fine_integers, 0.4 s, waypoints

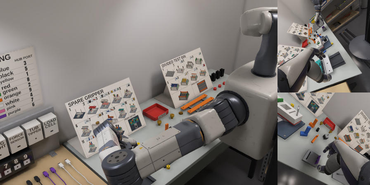R 370 -240 74, 0 -2 -100, 100 -1 0, 33, tips 14 14 124, 14 79 125, 6 44 74, -10 40 66, -22 39 60. L 415 296 169, 0 0 -100, -9 100 0, 65, tips 15 -7 125, 24 -87 126, 7 -86 126, -10 -40 66, -21 -39 59. Base. Camera -325 947 1059, 63 -60 -50, -69 -72 0
36979,-24006,7405,22258,22032,-258,3257,1438,1391,12416,1449,7936,12545,637,4361,7417,-971,4030,6578,-2156,3896,5967,41499,29624,16872,1356,-31364,-23,6452,1544,-686,12464,2409,-8659,12551,664,-8616,12574,-968,-4044,6579,-2144,-3888,5935,0,0,0

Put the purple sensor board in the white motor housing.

37086,-24022,4769,22221,22197,-76,3287,1453,1312,12418,1449,8029,12545,638,4362,7428,-973,4032,6582,-2137,3897,5980,41508,29628,16870,1355,-31365,-19,6418,1518,-650,12462,2407,-8642,12551,662,-8662,12571,-971,-4048,6571,-2121,-3901,5849,1,2,-1
